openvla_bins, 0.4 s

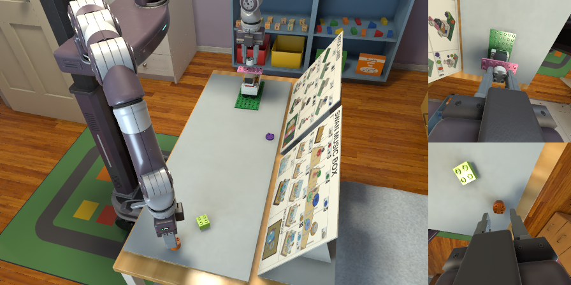R -116 248 904, 6 72 69, 17 68 -72, 45. L 136 -315 1276, 5 71 70, -97 -14 21, 30. Base. Camera 873, -6 -71 -70

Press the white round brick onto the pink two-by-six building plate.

128 128 128 128 128 128 122 129 130 131 128 126 127 0 128 128 128
